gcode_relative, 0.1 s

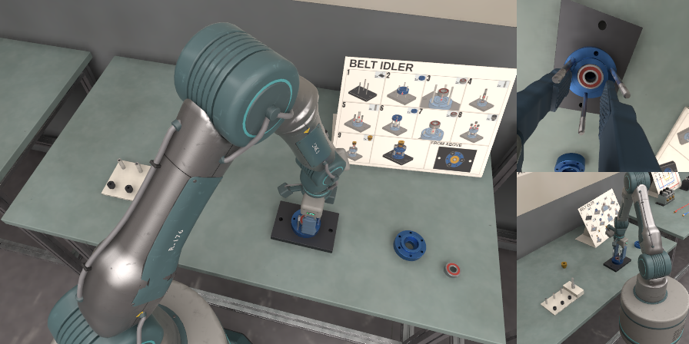R 455 -248 61, 10 0 -100, 100 0 10, 42. Base. Camera -24 -268 938, 53 17 -83, 27 -96 -3

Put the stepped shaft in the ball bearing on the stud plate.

G91 G1 X-0.3 Y0.2 Z16.9 A0.0 B0.0 C0.0 S25.9
